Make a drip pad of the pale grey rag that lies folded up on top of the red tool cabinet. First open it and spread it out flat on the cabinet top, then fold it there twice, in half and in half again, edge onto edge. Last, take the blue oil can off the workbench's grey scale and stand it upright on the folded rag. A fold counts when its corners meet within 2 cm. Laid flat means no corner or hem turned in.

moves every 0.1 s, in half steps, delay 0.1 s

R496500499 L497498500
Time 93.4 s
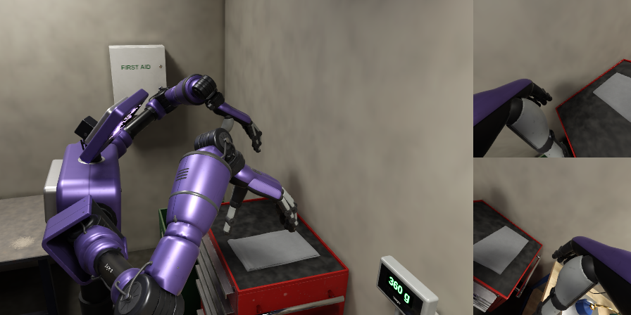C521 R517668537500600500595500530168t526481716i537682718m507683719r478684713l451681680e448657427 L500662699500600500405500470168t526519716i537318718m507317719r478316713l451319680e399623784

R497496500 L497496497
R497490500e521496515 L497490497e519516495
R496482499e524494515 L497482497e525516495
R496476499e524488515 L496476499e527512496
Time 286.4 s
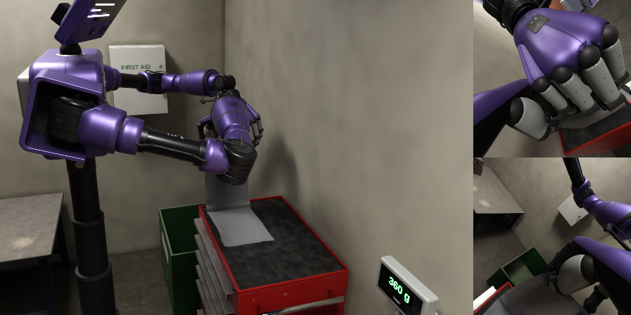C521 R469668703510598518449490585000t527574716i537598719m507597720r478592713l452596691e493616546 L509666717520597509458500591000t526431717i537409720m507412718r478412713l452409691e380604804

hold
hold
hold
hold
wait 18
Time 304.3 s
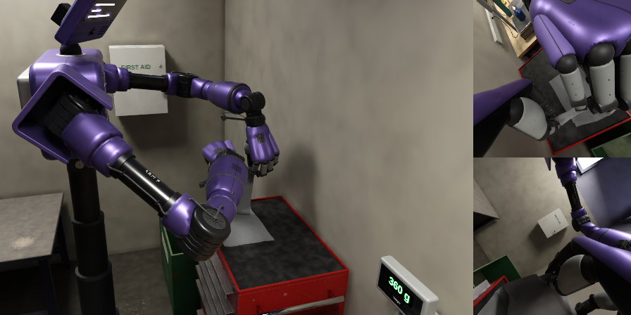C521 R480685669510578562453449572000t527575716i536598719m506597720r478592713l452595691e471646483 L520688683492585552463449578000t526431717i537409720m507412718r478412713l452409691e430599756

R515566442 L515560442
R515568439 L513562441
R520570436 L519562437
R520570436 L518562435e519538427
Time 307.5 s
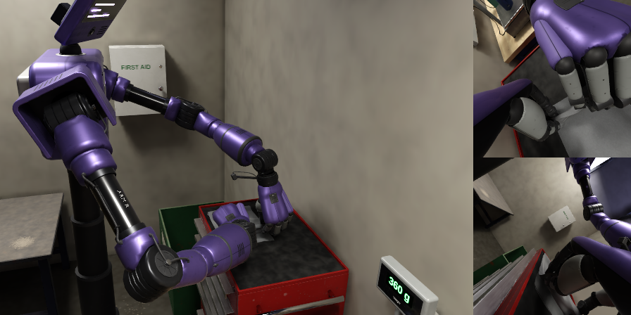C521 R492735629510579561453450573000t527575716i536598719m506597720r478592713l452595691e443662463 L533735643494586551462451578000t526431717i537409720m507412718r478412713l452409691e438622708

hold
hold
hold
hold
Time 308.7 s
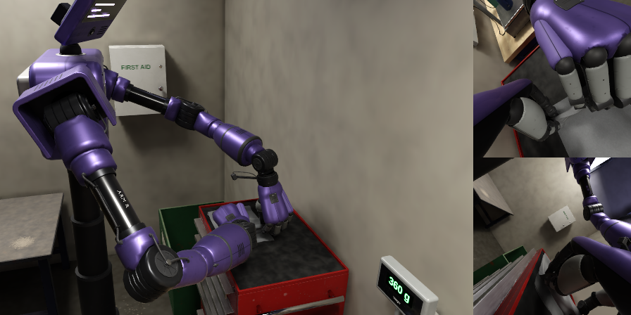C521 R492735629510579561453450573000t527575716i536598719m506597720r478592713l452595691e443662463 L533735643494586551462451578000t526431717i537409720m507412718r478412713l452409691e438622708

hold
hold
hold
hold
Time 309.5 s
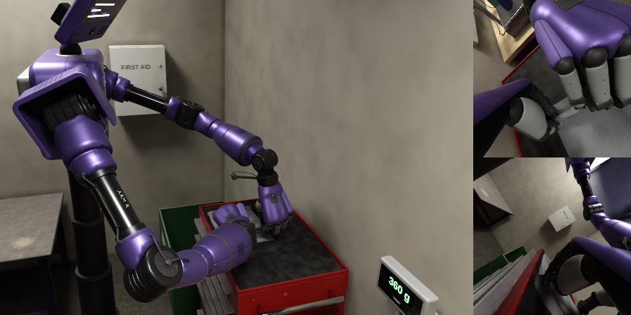C521 R492735629510579561453450573000t527575716i536598719m506597720r478592713l452595691e443662463 L533735643494586551462451578000t526431717i537409720m507412718r478412713l452409691e438622708

hold
hold
hold
hold
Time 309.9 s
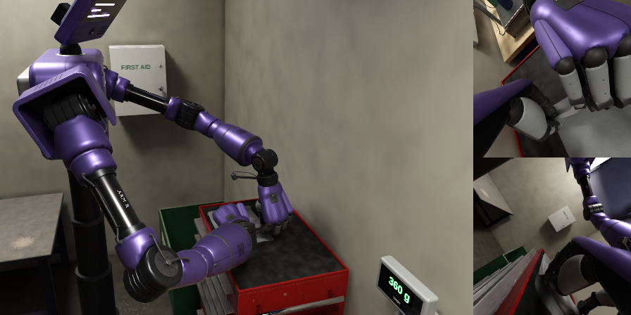C521 R492735629510579561453450573000t527575716i536598719m506597720r478592713l452595691e443662463 L533735643494586551462451578000t526431717i537409720m507412718r478412713l452409691e438622708

hold
hold
hold
hold
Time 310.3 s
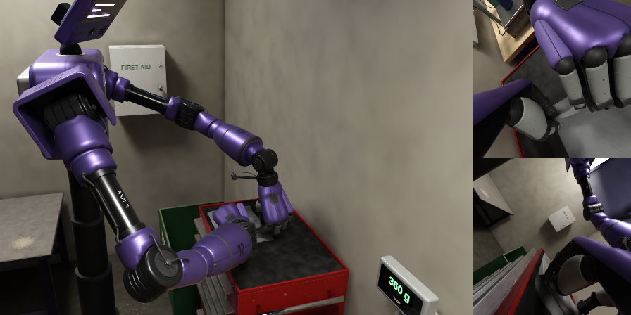C521 R492735629510579561453450573000t527575716i536598719m506597720r478592713l452595691e443662463 L533735643494586551462451578000t526431717i537409720m507412718r478412713l452409691e438622708

hold
hold
hold
hold
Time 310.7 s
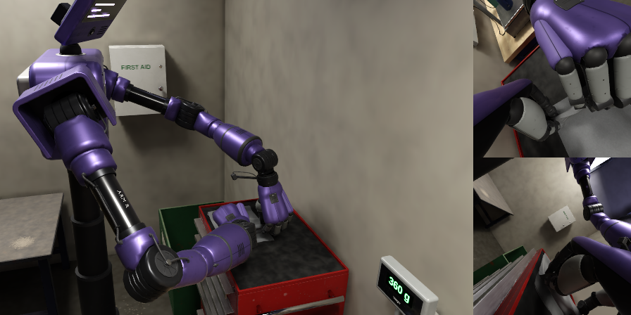C521 R492735629510579561453450573000t527575716i536598719m506597720r478592713l452595691e443662463 L533735643494586551462451578000t526431717i537409720m507412718r478412713l452409691e438622708

hold
hold
hold
hold
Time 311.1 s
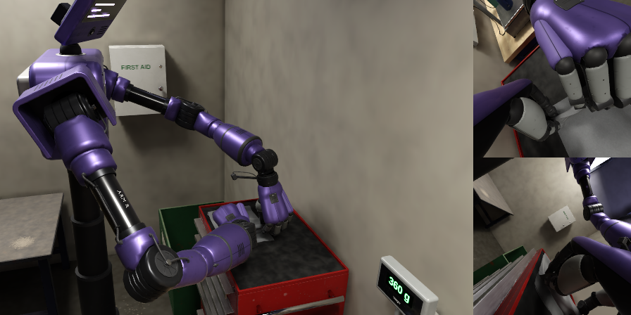C521 R492735629510579561453450573000t527575716i536598719m506597720r478592713l452595691e443662463 L533735643494586551462451578000t526431717i537409720m507412718r478412713l452409691e438622708

hold
hold
hold
hold
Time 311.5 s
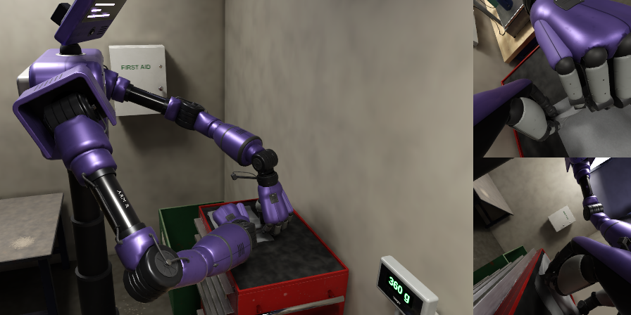C521 R492735629510579561453450573000t527575716i536598719m506597720r478592713l452595691e443662463 L533735643494586551462451578000t526431717i537409720m507412718r478412713l452409691e438622708

hold
hold
hold
hold
hold
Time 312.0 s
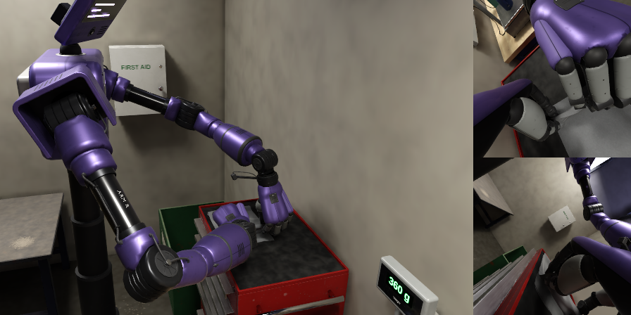C521 R492735629510579561453450573000t527575716i536598719m506597720r478592713l452595691e443662463 L533735643494586551462451578000t526431717i537409720m507412718r478412713l452409691e438622708

hold
hold
hold
hold
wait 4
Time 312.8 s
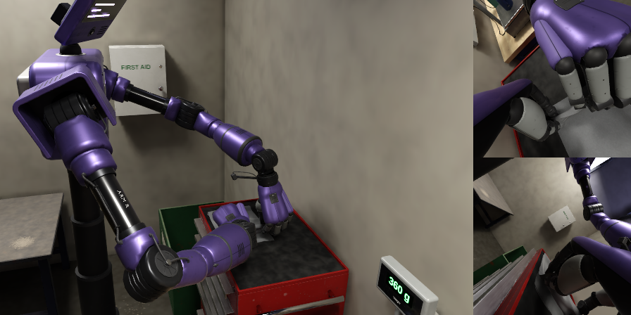C521 R492735629510579561453450573000t527575716i536598719m506597720r478592713l452595691e443662463 L533735643494586551462451578000t526431717i537409720m507412718r478412713l452409691e438622708

hold
hold
hold
hold
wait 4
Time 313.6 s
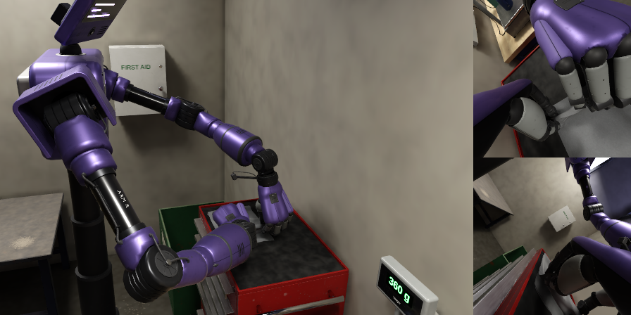C521 R492735629510579561453450573000t527575716i536598719m506597720r478592713l452595691e443662463 L533735643494586551462451578000t526431717i537409720m507412718r478412713l452409691e438622708

hold
hold
hold
hold
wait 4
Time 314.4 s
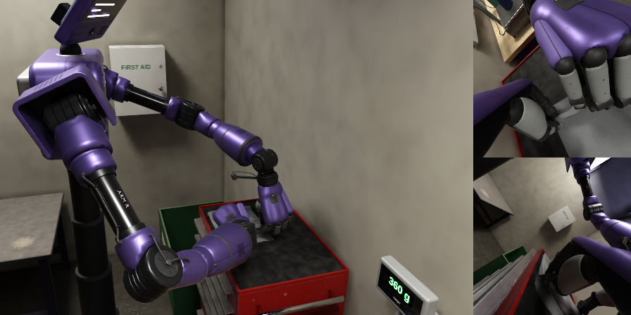C521 R492735629510579561453450573000t527575716i536598719m506597720r478592713l452595691e443662463 L533735643494586551462451578000t526431717i537409720m507412718r478412713l452409691e438622708

hold
hold
hold
hold
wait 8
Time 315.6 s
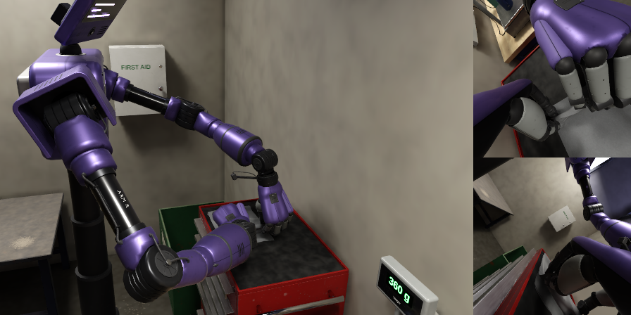C521 R492735629510579561453450573000t527575716i536598719m506597720r478592713l452595691e443662463 L533735643494586551462451578000t526431717i537409720m507412718r478412713l452409691e438622708

hold
hold
hold
hold
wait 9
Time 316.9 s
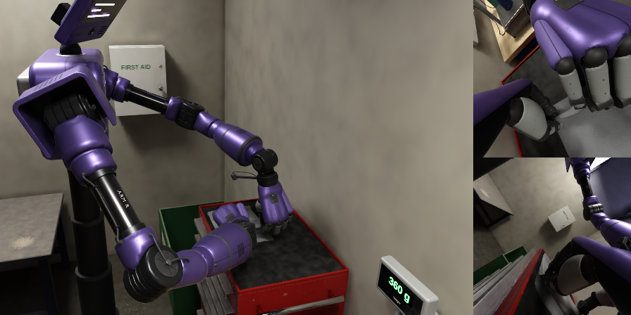C521 R492735629510579561453450573000t527575716i536598719m506597720r478592713l452595691e443662463 L533735643494586551462451578000t526431717i537409720m507412718r478412713l452409691e438622708

hold
hold
hold
hold
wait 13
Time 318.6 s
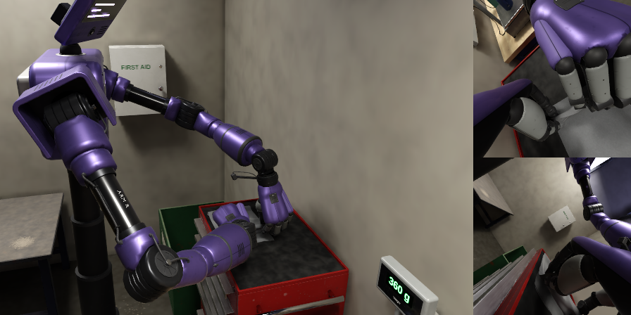C521 R492735629510579561453450573000t527575716i536598719m506597720r478592713l452595691e443662463 L533735643494586551462451578000t526431717i537409720m507412718r478412713l452409691e438622708

hold
hold
hold
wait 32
R496494502 L495492503
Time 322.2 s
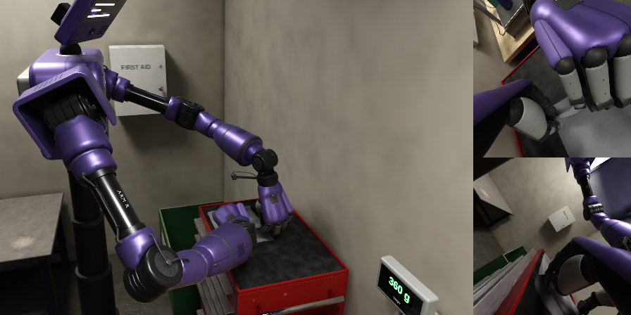C521 R492735629510579561453450573000t527575716i536598719m506597720r478592713l452595691e443662463 L533735643494586551462451578000t526431717i537409720m507412718r478412713l452409691e438622708

R490476518 L490474518
R485454537 L486452535
R480442549 L484440547e503476537
R480442549 L484440550e503474531
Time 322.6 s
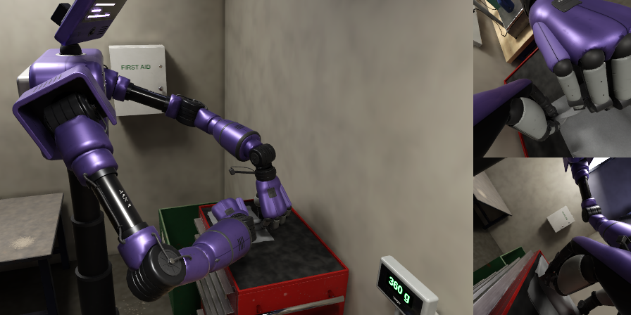C521 R490727636510579561453450573000t527575716i536598719m506597720r478592713l452595691e446660465 L530727649496586551461452579000t526431717i537409720m507412718r478412713l452409691e438619720

R483444546 L487442547e502478523
R484442544 L488442545e502478520
R482438550 L485438552e501476524
R477432559 L480432561e498474530
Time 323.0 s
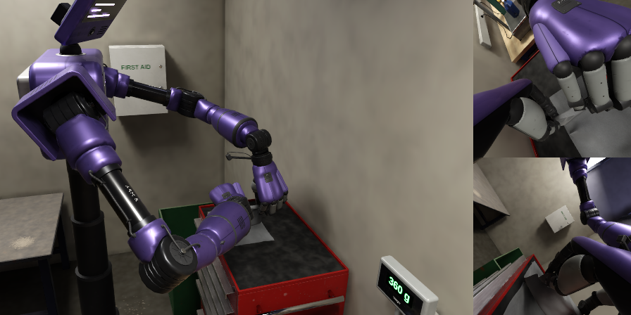C521 R487715646511579560453450573000t527575716i536598719m506597720r478592713l452595691e454656469 L528715659497586551462452579000t526431717i537409720m507412718r478412713l452409691e436613734

R474426565e546488554 L479426566e494472535
R473424566e549484560 L477428567e494470535
R474424565e548486561 L480428567
R476424566e545488564 L479428569
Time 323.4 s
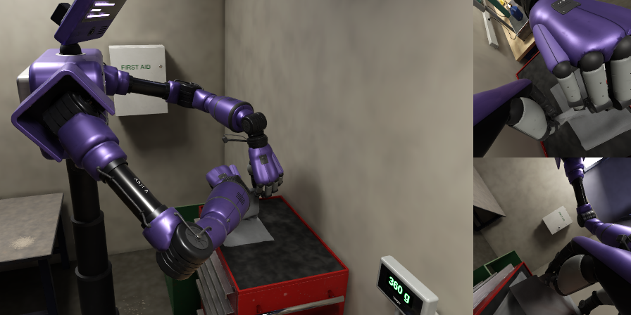C521 R483700660511579560453451574000t527575716i536598719m506597720r478592713l452595691e465650477 L523699674497586550461453579000t526431717i537409720m507412718r478412713l452409691e432605750

R475424567e541488569 L477426567
R472422568e540488570 L477426567
R472424568e538488573 L477426567
R473426566e535488574 L477428567
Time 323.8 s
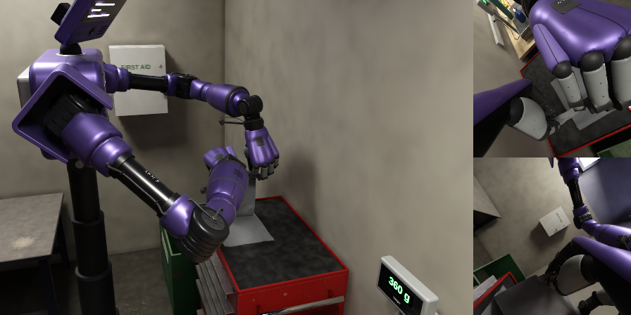C521 R478685675510580560453451574000t527575716i536598719m506597720r478592713l452595691e475644489 L519684688497586550461453579000t526431717i537409720m507412718r478412713l452409691e426597763

R472428568e529492577 L478434570
R469436571e527494580 L476440572
R468446572e521498583 L474450572
R469454574e517500582 L476454572
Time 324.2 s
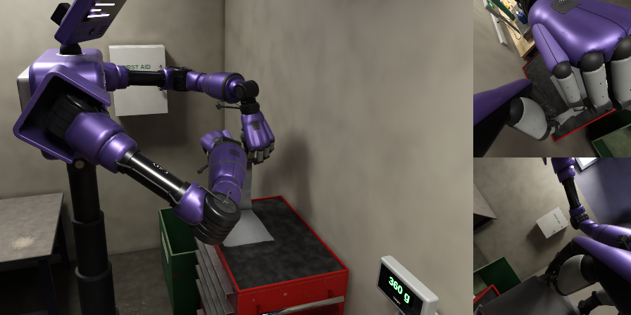C521 R474672690510580560453451573000t527575716i536598719m506597720r478592713l452595691e481640504 L514671704497586550462452579000t526431717i537409720m507412718r478412713l452409691e419591775

R471458572 L476460572
R471458572 L475460573
R468456572 L475460573
R470462566 L477464567
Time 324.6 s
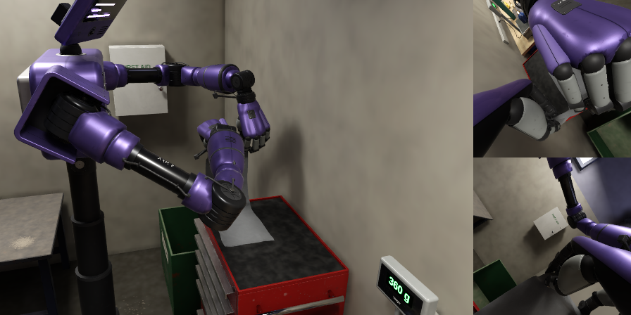C521 R469664707510580560453451573000t527575716i536598719m506597719r478592713l452595691e485639521 L510663719496586551462452579000t526431717i537409720m507412718r478412713l452409691e410588785

R482490527 L490492528
R497520485 L502524486
R507536461 L509542461e542520457
R509540458 L513538453e544516454
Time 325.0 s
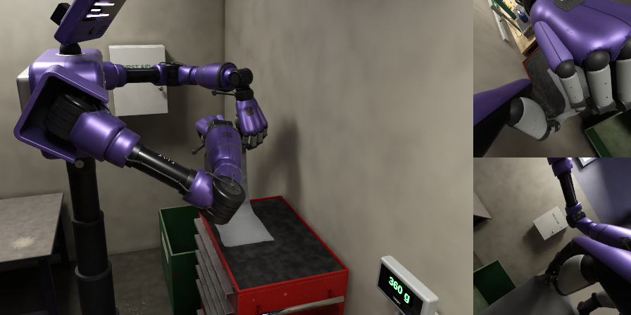C521 R469666707511579560453451573000t527575716i536598719m506597719r478592713l452595691e484641522 L509667720494586550462452579000t526431717i537409720m507412718r478412713l452409691e410589785

R503536466t503525490i500484494m501491496 L509534461
R500534469t503526490 L504532464
R504528464t503527489i499483494m501490496 L508526460
R510520454t502525490i498484494m501491496 L513516448
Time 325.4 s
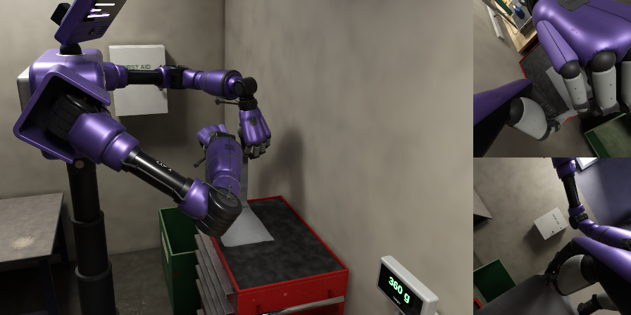C521 R471673700511578562453449572000t527575716i537598719m506597720r478592713l452595691e481644512 L512674712493585552462450578000t526431717i537409720m507412718r478412713l452409691e416592778

R511510449t502519493i499488496m501492497 L514506443
R510504451t501512496i499491497m501494497 L512500445
R509500452t501514495i499490497e501486467 L511498449
R508498457t501517494i499488496m500493497 L511498452
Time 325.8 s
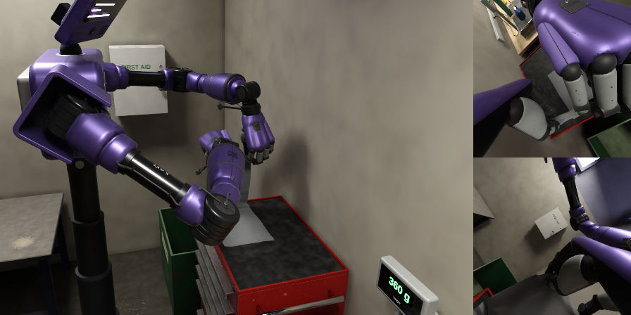C521 R474675689511578562453449572000t527574716i536598720m507597720r478592713l452595691e479643501 L515675700493585552462450578000t526431717i537409720m507412718r478412713l452409691e422593770

R505498473t502521492i499486495m500492496 L509496468
Rt502524491i499485495m501491496
Rt503527489i499483494 L496498502
Rt503528488m501490495
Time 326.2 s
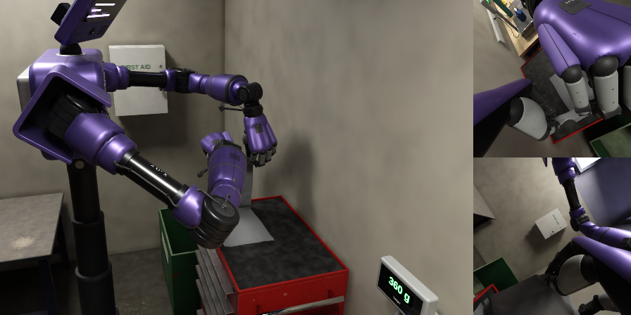C521 R475675685510578562453449572000t527574716i536598720m507597720r478592713l452595691e479642498 L517675696494585552462450578000t526431717i537409720m507412718r478412713l452409691e424593767

Ri499483493r500499500
R495498496
hold
hold
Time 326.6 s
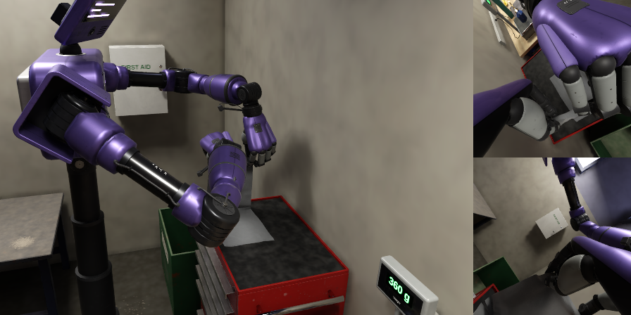C521 R475675685510578561453450573000t527575716i536598719m507597720r478591713l452595691e479641498 L517675696494586551462451578000t526431717i537409720m507412718r478412713l452409691e424594768

hold
hold
hold
hold
